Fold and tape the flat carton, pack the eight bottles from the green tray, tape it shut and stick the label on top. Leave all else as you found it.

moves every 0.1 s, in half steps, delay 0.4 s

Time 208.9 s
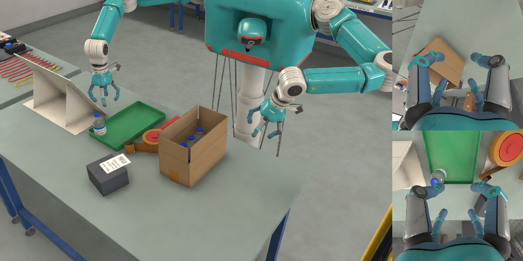C538 R407692545500600498513498401066t500461623i540500623m500540623r461500623e428610610 L555676475473594521576534445066t500540623i539500623m500461623r461500623e641620473

hold
hold
hold
hold
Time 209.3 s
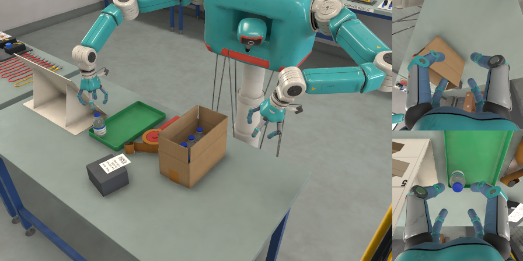C538 R394701553500600500513500401066t500461623i540500623m500540623r461500623e429618610 L555676475473594521576534445066t500540623i539500623m500461623r461500623e641620473

hold
hold
R502496500
hold
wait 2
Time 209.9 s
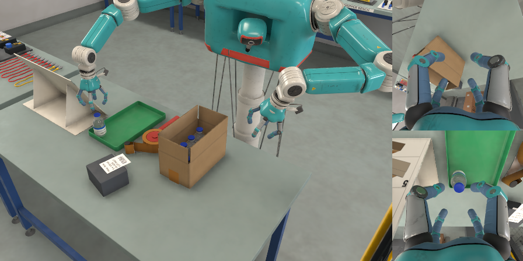C538 R394701554500600500513500401066t500461623i540500623m500540623r461500623e429618610 L555676475473594521576534445066t500540623i539500623m500461623r461500623e641620473

R502528498t500505500i495500500m500495500r505500500
R505556497
R504562499t500505500i495500500m500495500r505500500
R502552500500500500500t500505500i495500500m500495500r505500500
R502540502t500505500i495500500m500495500r505500500e513526482
R502528500t500505500i495500500m500495500r505500500
